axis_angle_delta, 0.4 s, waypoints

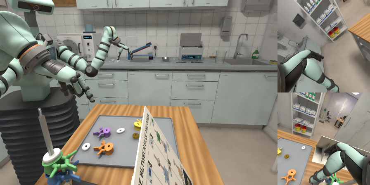R 330 -575 1141, 20 32 -93, 81 -59 -3, 54, tips 12 -6 104, 12 85 105, 5 37 62. L 535 166 1108, 0 0 -100, -100 0 0, 81, tips 13 10 103, 18 -89 104, 3 -90 105. Base. Camera 417 -988 1305, 17 91 -37, 98 -19 -1

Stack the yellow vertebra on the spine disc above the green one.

right position: 7.2 10.4 -7.2; rotation: 0.26 -0.07 -0.96 5.0; gripper: 6.0; thumb: 0.1 -0.4 -0.1; index: 0.1 0.4 -0.1; middle: 0.0 0.0 0.0
left position: 0.0 0.0 0.0
base: 0.0 0.0 0.0
